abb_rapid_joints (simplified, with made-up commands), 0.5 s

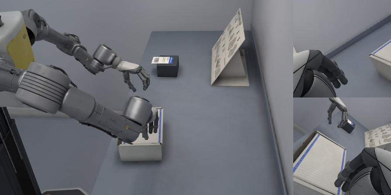R joints 96 67 -132 106 0 19 75, 573 -197 168, 2 7 -100, 23 97 7, 15, tips 16 35 134, 25 66 135, 7 66 135, -11 67 132. L joints 11 52 -43 132 1 -56 61, 535 200 115, 29 -18 -94, -92 20 -32, 41, tips 14 -22 134, 25 -78 135, 6 -81 135, -11 -80 131. Torso joints 833. Base. Camera 631 -1181 988, -4 83 -56, 100 -1 -8
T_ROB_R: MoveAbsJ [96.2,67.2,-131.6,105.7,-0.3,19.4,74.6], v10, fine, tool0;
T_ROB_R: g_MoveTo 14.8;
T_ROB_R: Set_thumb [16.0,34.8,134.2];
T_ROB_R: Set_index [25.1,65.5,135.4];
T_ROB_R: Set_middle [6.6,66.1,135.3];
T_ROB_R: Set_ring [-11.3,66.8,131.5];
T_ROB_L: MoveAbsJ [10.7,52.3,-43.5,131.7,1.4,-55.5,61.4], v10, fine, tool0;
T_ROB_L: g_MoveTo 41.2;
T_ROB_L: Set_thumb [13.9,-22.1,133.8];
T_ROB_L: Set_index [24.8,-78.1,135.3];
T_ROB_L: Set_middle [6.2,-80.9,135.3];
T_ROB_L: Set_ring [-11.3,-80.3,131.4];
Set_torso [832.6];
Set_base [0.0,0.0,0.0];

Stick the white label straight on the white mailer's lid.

T_ROB_R: MoveAbsJ [96.2,67.0,-131.8,105.4,-0.2,19.6,74.6], v10, fine, tool0;
T_ROB_R: g_MoveTo 11.6;
T_ROB_R: Set_thumb [16.7,36.9,134.4];
T_ROB_R: Set_index [24.5,64.5,135.4];
T_ROB_R: Set_middle [6.6,63.7,135.0];
T_ROB_R: Set_ring [-11.4,65.0,131.5];
T_ROB_L: MoveAbsJ [-9.1,53.5,-23.2,117.9,-12.9,-21.9,63.3], v300, fine, tool0;
T_ROB_L: g_MoveTo 42.3;
T_ROB_L: Set_thumb [13.6,-21.0,134.0];
T_ROB_L: Set_index [24.8,-79.4,134.6];
T_ROB_L: Set_middle [6.2,-79.7,135.5];
T_ROB_L: Set_ring [-11.3,-80.1,131.4];
Set_torso [833.5];
Set_base [0.1,-0.1,0.0];
